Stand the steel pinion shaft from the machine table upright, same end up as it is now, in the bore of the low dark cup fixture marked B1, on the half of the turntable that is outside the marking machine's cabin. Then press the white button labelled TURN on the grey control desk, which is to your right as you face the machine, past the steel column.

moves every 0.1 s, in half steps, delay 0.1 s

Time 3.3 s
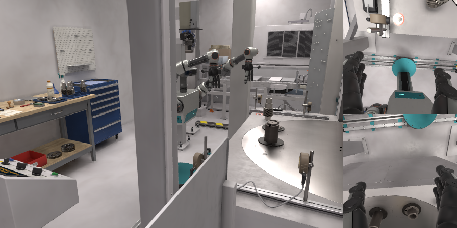C516 R573584718500600501548499588126t500425645i523574647m500574647r477574647e496557712 L657583787500600500452500412126t500576645i523426647m500426647r477426647e616567848

hold
B500496500
B500487500
B500474500
B500461500
B500451500
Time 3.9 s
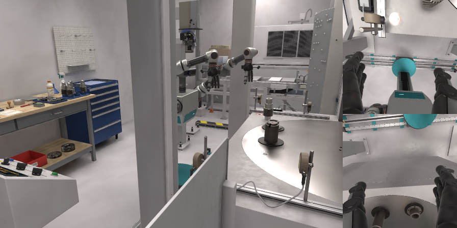C516 R570583712499600500548500588126t500425645i523574647m500574647r477574647e493557707 L654583781500600500452500412126t500576645i523426647m500426647r477426647e613567843

B501444500
B501440500
B500439500
B500440500
B500444500
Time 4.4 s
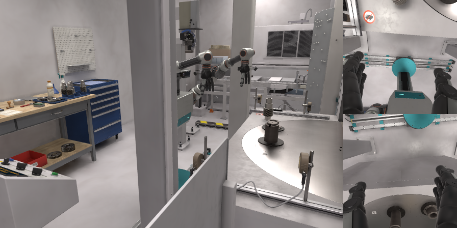C516 R554584683500600501548499588126t500425645i523574647m500574647r477574647e478557680 L638583752500600500452500412126t500576645i523426647m500426647r477426647e599567816

B500451500
B500461500
B500472500
B500485500
hold
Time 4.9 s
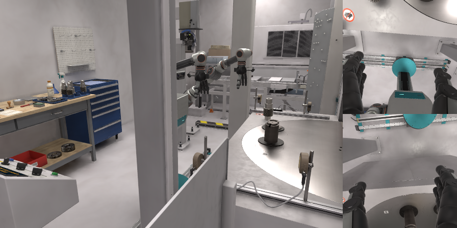C516 R543584663500600501548499588126t500425645i523574647m500574647r477574647e467557658 L627583732500600500452501412126t500576645i523426647m500426647r477426647e587567794

hold
hold
hold
hold
hold
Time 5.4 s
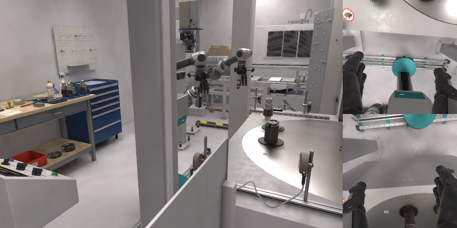C516 R544584663500600501548499588126t500425645i523574647m500574647r477574647e466557657 L628583732500600500452500412126t500576645i523426647m500426647r477426647e586567793

hold
hold
L501502502499500498500t500495500i500505500m500505500r500505500
L503506501498500497500t500489500i500511500m500511500r500511500
L508510504496500493500t500488500i500512500m500512500r500512500e504490531
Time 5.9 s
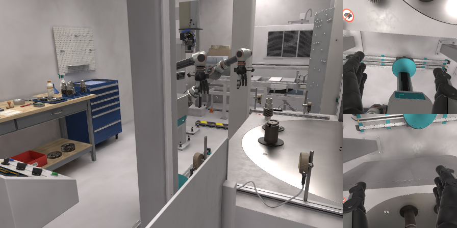C516 R544584663500600501548499588126t500425645i523574647m500574647r477574647e466557657 L628584732501600500452500412126t500573645i523429647m500429647r477429647e586566794

L510512508495500489500t500490500i500510500m500510500r500510500e507488543
L511518509493500486500t500493500i500504500m500504500r500504500e506486553
L514522510492500484500t500499500i500500499m500500499r500500499e508490559
L517526511490500481500t500495502i500504501m500504501r500504501e513494566
L519528511487500477500t500501499i500502500m500502500r500502500e516498571
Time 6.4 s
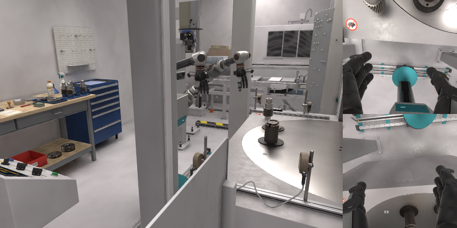C516 R544584663500600501548499588126t500425645i523574647m500574647r477574647e466557657 L631589734513599494452501412104t500562646i523440647m500440647r477440647e588564805

L522532514486500476500t500499500e518504574
L523534516486500476500t500490500i500506500m500506500r500506500e517508573
L523536516485500474500t500499500i500500499m500500499r500500499
L524538515484500472500t500491500i500504500m500504500r500504500
L524540515483500471500t500504499i500497500m500497500r500497500
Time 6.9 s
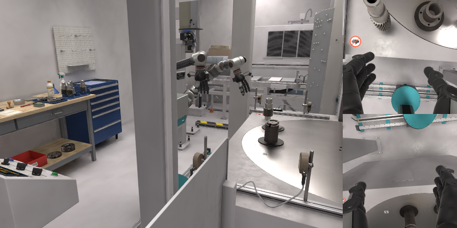C516 R544584663500600501548499588126t500425645i523574647m500574647r477574647e466557657 L638598738537591481453501412094t500557646i523445647m500445647r477445647e592564825

L527544518483500471500e509516564
L528544517485500469500t500505499e515526559
L528546517483500468500e514524553
L528544517483500468500e511524550
L527542518483500471500e514528543
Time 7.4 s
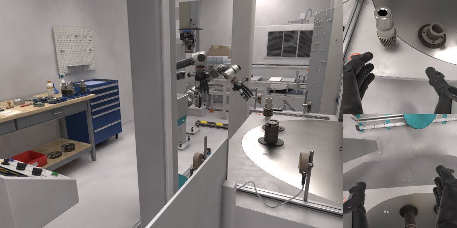C516 R544584663500600501548499588126t500425645i523574647m500574647r477574647e466557657 L646610742561572468453501412099t500559645i523443647m500443647r477443647e595569842

L528542517484500472500e513528537
L527544516486500471500e514530532
L524542515486500471500e520536527
L524538515487500473500e519534521
L523536513486500476500
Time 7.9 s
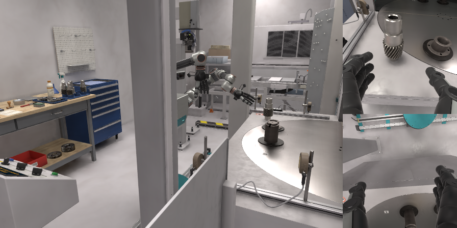C516 R544584663500600501548499588126t500425645i523574647m500574647r477574647e466557657 L654621746577548458452500412099t500560645i523442647m500442647r477442647e599578852

L522532512487500477500
L518530509491498479500
L517526508491498482500
L514520507492500484500
L512518507494500487500
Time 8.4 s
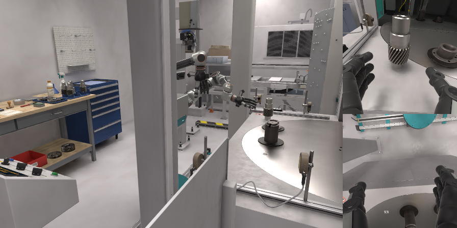C516 R544584663500600501548499588126t500425645i523574647m500574647r477574647e466557657 L659629749585527454452500412099t500560645i523442647m500442647r477442647e604586855

L508514504494500492500
L504506502497498495500
L501504502
hold
L500500500
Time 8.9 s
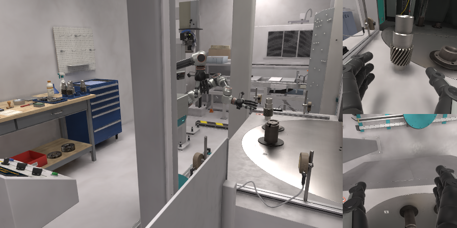C516 R544584663500600501548499588126t500425645i523574647m500574647r477574647e466557657 L661631750586521454453500412099t500560645i523442647m500442647r477442647e606590855

hold
L502500499
L507502496e501494494
L513504491e502496489
L524506486e506502484
L536508481e510506479
L544510476e514508474
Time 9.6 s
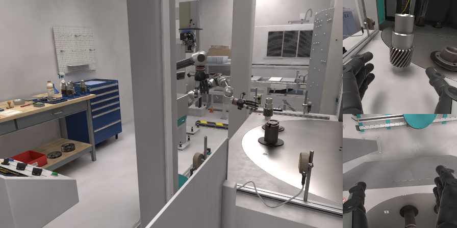C516 R544584663500600501548499588126t500425645i523574647m500574647r477574647e466557657 L664632748586521454453500412099t500560645i523442647m500442647r477442647e607590853

L548512475e515508468
L549512472e516508466
L549512472e516510466
L543512474e512510468
L539510479e510510472
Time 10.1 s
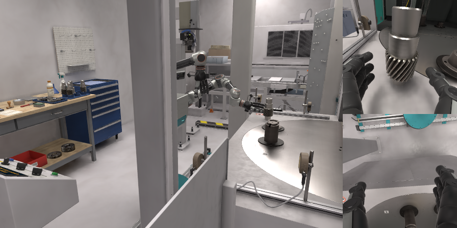C516 R544584663500600501548499588126t500425645i523574647m500574647r477574647e466556657 L677635741586521454453500412099t500560645i523442647m500442647r477442647e611592844

L528508484
L518504491
L508502494
hold
hold
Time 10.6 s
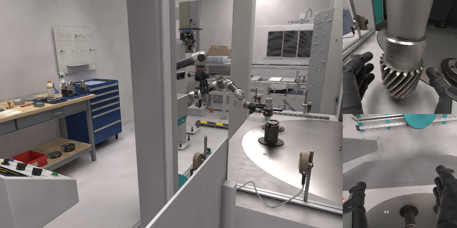C516 R544584663500600501548499588126t500425645i523574647m500574647r477574647e466557657 L684637737586521454453500412099t500560645i523442647m500442647r477442647e613594839

hold
Lt500494500i500504500m500504500r500504500
hold
Li500504500m500504500r500504500
Li500504500m500504500r500504500
Li500504500m500504500r500504500
Lt500498500i500504500m500504500r500504500
Lt500497500i500504500m500504500r500504500
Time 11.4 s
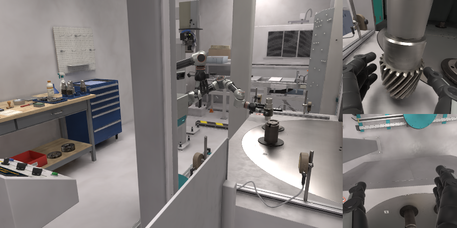C516 R544584663500600501548499588126t500425645i523574647m500574647r477574647e466557657 L684637737586521454453500412087t500554645i523449647m500449647r477449647e613594839

Lt500497500i500505500m500505500r500504500
Lt500496500r500505500
Li500505500m500505500r500505500
Lt500496500i500505500m500505500r500505500
Lt500496500i500505500m500505500r500505500
Lt500496500i500505500m500505500r500505500
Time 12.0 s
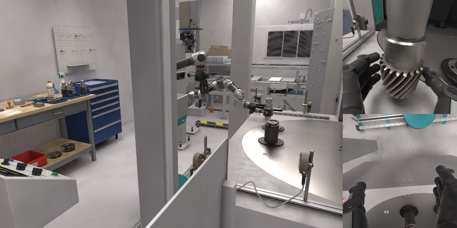C516 R544584663500600501548499588126t500425645i523574647m500574647r477574647e466557657 L684637737586521454453500412076t500550645i523456647m500456647r477456647e613594839

Lt500496500i500505500m500505500r500505500
Lt500496500i500505500m500505500r500505500
Lt500496500i500505500m500500499r500500499
Lt500496500i500502500m500502500r500502500
Lt500486499i500506499m500507499r500507499
Lt500477497i500511499m500512499r500512499
Lt500475496i500513498m500513498r500514498
Lt500474495i500515498m500515498r500515498
hold
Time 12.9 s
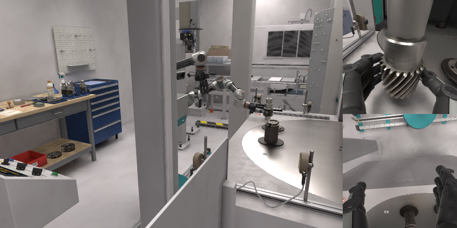C516 R544584663500600501548499588126t500425645i523574647m500574647r477574647e466557657 L684637737586521454453500412065t500544645i523462647m500461646r477461646e613594839

Lr500515498
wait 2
L498496501
L498492501
L500486500
L498478501
L498472501
L498466501
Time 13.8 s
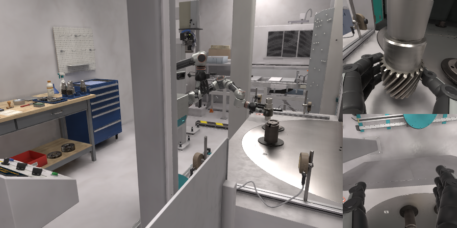C516 R544584663499600501548499588126t500425645i523574647m500574647r477574647e466557657 L684636737586522454453500412065t500544645i523462647m500461646r477461647e612593839

L496470501
L496472501
L496480501i500504499m500516498
Li500508498m500515498
hold
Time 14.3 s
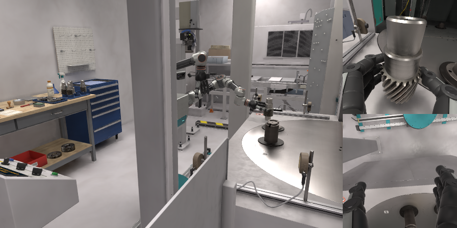C516 R544584663499600501548499588126t500425645i523574647m500574647r477574647e466557657 L684632737586522454453501412065t500543645i523468646m500461647r477461647e611591839

hold
hold
hold
L492486503
L491484504
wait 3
Lt500508500i500488500m500487500r500487500
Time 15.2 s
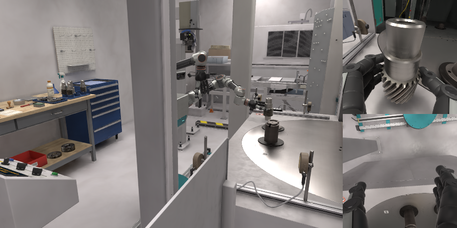C516 R544584663499600501548499588126t500425645i523574647m500574647r477574647e466557657 L684631737586521454453501412065t500543645i523468646m500461647r477461647e611591840

Lt500519498i500486501m500486500r500490501
Lt500521497i500486500m500486499r500486499
L500514500t500517498i500486500m500487499r500486499
L504516499t500507500i500489500m500495500r500486498
Lt500499502m500499500r500486497
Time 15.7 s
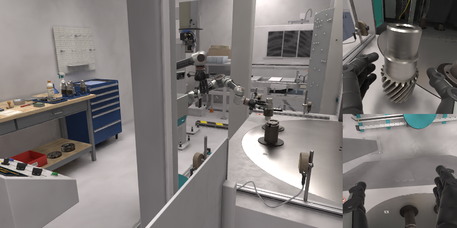C516 R544584663500600501548499588126t500425645i523574647m500574647r477574647e466557657 L683630737586521454453500412100t500562643i523450647m500444646r477444647e611591840

Lt500496502i500497500m500503500r500486496
Lt500495501r500486496
hold
Lr500493498
Lr500494498
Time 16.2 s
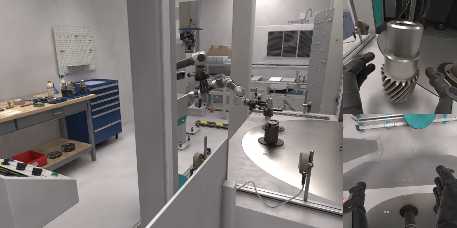C516 R544584663500600501548499588126t500425645i523574647m500574647r477574647e466557657 L683631737586521454453500412095t500558645i523446647m500446646r477425642e611591840

Lr500495499
Lr500495499
Lr500496499
L502502499r500496499
L503504498r500496499
Lr500496498
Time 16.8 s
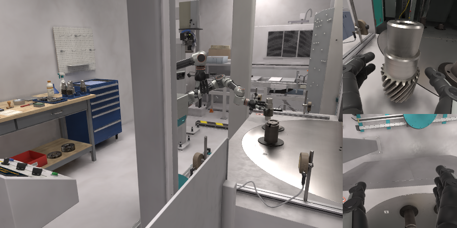C516 R544584663500600501548499588126t500425645i523574647m500574647r477574647e466557657 L683631737586521454453500412094t500558645i523446647m500446646r477417640e611591840

Lr500496498
L501500502r500496498
Le497494499
L500500500r500497499
L499502498r500497499
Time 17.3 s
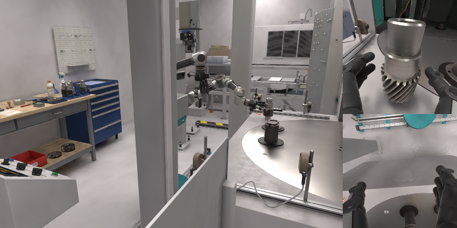C516 R544584663500600501548499588126t500425645i523574647m500574647r477574647e466557657 L684631737586521454453500412094t500557645i523446647m500446646r477411637e611591839

L500506500r500497499
L502510499501500502500r500497498
L502516499505500504500r500496498
L502520499505500504500r500496498
L503524498505500504500r500497498
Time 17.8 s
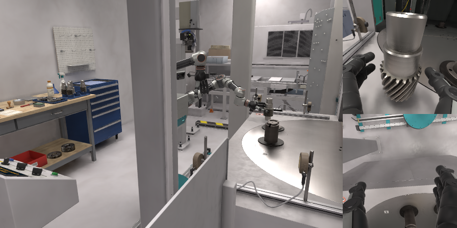C516 R544584663500600501548499588126t500425645i523574647m500574647r477574647e466557657 L684634737586523454453501412094t500557645i523446647m500446646r477406635e611591838

L503528498506500506500r500497498
L503530498506500506500
L503530498506500506500
L503528498504500507500e501500487
L502524499503500505500
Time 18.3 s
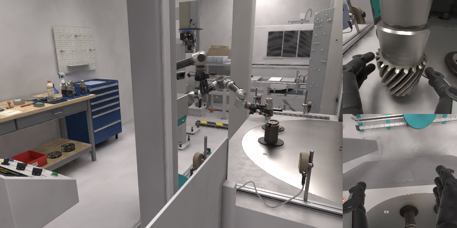C516 R544584663500600501548499588126t500425645i523574647m500574647r477574647e466557657 L685641736585529456453504412094t500557645i523446647m500446646r477401632e613593836

L500520500505500504500
L503518501505500504500
L502512499e506510501
L502506499e505512504
hold
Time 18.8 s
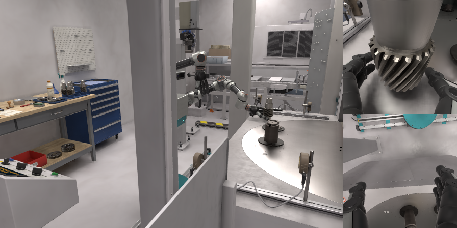C516 R544584663500600501548499588126t500425645i523574647m500574647r477574647e466557657 L685647736584534457453505412094t500557645i523446647m500446646r477401632e613594834

hold
hold
Lt500498500i500502500m500502500
Lt500480501i500514501m500514501
Lt500479501m500512501
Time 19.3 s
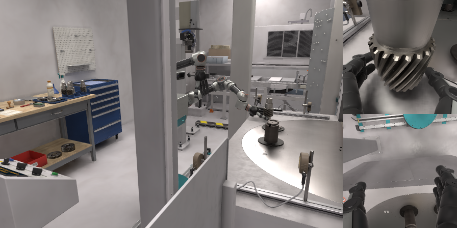C516 R544584663500600501548499588126t500425645i523574647m500574647r477574647e466557657 L686647736584534457453505412092t500556645i523447647m500447646r477401632e614595834

Lt500482502i500514500m500509502
Lt500485501i500512499m500508502
Lt500486501m500508501
Lt500485500i500508499m500510501
Lt500483499i500513498m500510500
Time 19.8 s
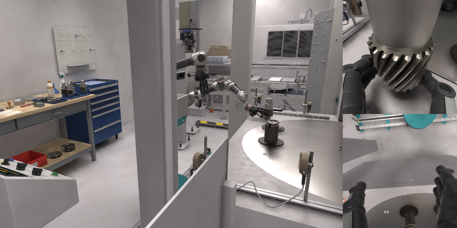C516 R544584663500600501548499588126t500425645i523574647m500574647r477574647e466557657 L685647736584534457453505412055t500535647i523461647m500462649r477401632e614595834

Lt500481498m500510500
Lt500480496m500510500
Lt500479495m500509500
L499494503498500501500t500478494m500509500
Lt500478493m500510499
hold
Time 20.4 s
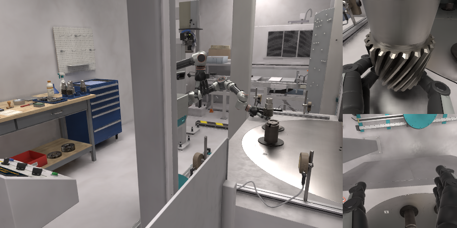C516 R544584663500600501548499588126t500425645i523574647m500574647r477574647e466557657 L685648735584534457453506412036t500526647i523461647m500472650r477401632e614595834

L501494504
Li500512499
Li500514499
Li500514498
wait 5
L501492504
L501490504
L501486504
L501482504
L501478504
L499474503
L498470501
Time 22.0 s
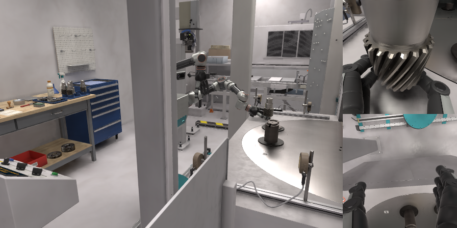C516 R544584663499600501548499588126t500425645i523574647m500574647r477574647e466557657 L686648736583534457453505412036t500525647i523460647m500472650r477401632e614595834

L496468501
L493468500
hold
L491470501
hold
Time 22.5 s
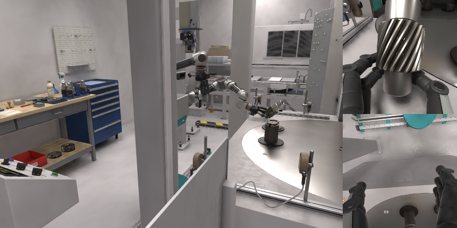C516 R544584663499600501548499588126t500425645i523574647m500574647r477574647e466557657 L686645736583535457453505412029t500521646i523458648m500475650r477401632e613594835

hold
Lt500487495i500509499
Lt500504499i500496500m500495500
Lt500512499i500493500m500492500
Lt500511499i500491500m500491500
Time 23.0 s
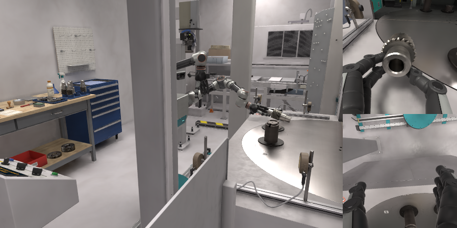C516 R544584663499600501548499588126t500425645i523574647m500574647r477574647e466557657 L686643736584534457453504412025t500517645i523465647m500474650r477401632e613593835

Lt500511498i500495500
L500516500t500503500i500501500m500504499
Lt500498501i500504500m500504498
Lt500494501
Lm500505498
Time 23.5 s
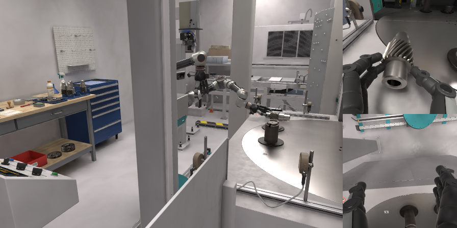C516 R544584663500600501548499588126t500425645i523574647m500574647r477574647e466557657 L686643736584534457453505412046t500529644i523460647m500465650r477401632e613593835

Lt500496500m500508498
Lt500494500m500511498
L500502500t500492500m500514498
Lt500490499
Lt500488498
Lt500487496
L503504501t500486495m500514498
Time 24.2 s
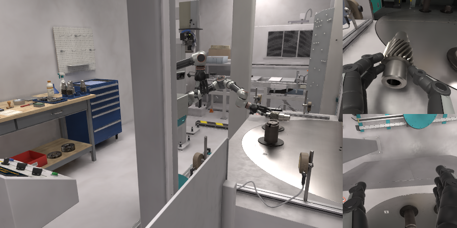C516 R543584663500600501548499588126t500425645i523574647m500574647r477574647e466557657 L685643735583534456452505412042t500524646i523462647m500464649r477401632e613593835

L503504501501498502500
L501506502502498503500
L501510502502498503500
L499512503502498506500
L501514504502500506500
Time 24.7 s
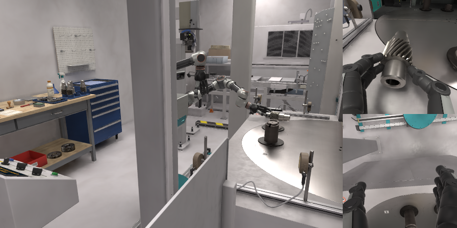C516 R543584663500600501548499588126t500425645i523574647m500574647r477574647e466557657 L685643735583535457453505412042t500523646i523462647m500463649r477401632e613593834

L501518504504500507500
L501520504503498508500e504508499
L501520502503498508500t500499499e508516502
L501518502503498508500t500499498i500504500e507516503
L502514499i500505500m500513498
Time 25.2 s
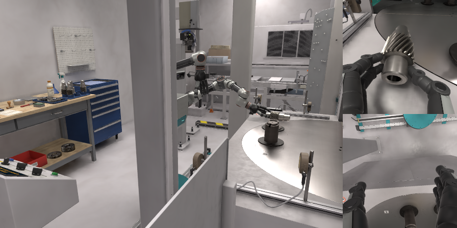C516 R544584663500600501548499588126t500425645i523574647m500574647r477574647e466557657 L685645736581540458453505412041t500523645i523462647m500465649r477401632e613594835

L501510497502500503500m500510499
L499506496502502503500t500497499i500506500
Lt500496500m500507499
hold
hold
hold
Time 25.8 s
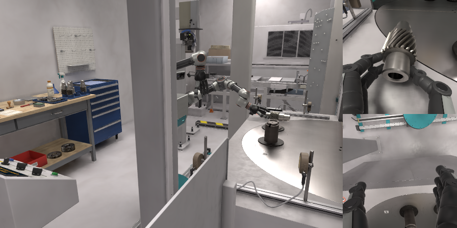C516 R544584663500600501548499588126t500425645i523574647m500574647r477574647e466557657 L685647737581543459453505412038t500523645i523461647m500468649r477401632e614595835

Lt500512500i500491500m500491500
Lt500516500i500486500m500487500
L501504494501500502500t500516500m500486501
L502500499i500486499m500492500
Lt500503500i500497499m500500499
Li500504500m500502499
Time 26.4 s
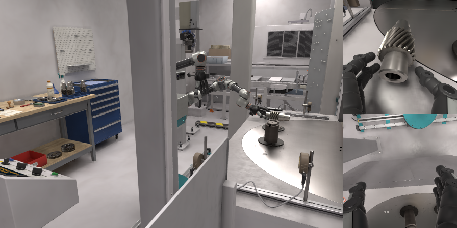C516 R544584663500600501548499588126t500425645i523574647m500574647r477574647e466557657 L685648736580544460453505412067t500539645i523445647m500454649r477401632e614595834

Lt500499500i500507500m500502498
Lm500501498
Li500503500
hold
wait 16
L498496501501500502500
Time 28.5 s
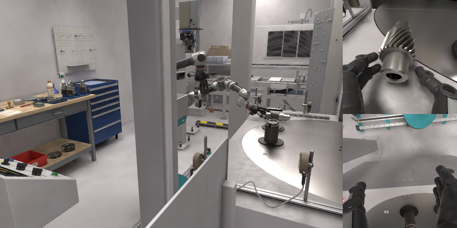C516 R544584663500600501548499588126t500425645i523574647m500574647r477574647e466557657 L685647736580544460453505412063t500538645i523452647m500457647r477401632e614595834

L497488502501500504500
L497480502502502506500
L497472502503502508500
L499466503505502511500
L501460502506502513500
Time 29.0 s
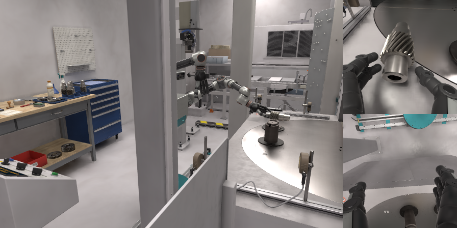C516 R544584663500600501548499588126t500425645i523574647m500574647r477574647e466557657 L684643736578548460452504412063t500538645i523452647m500457647r477401632e613593836

L503458501507502514500
L506458498508502516500
L512458497507502517500
L516460495505502516500
L519464492505502516500
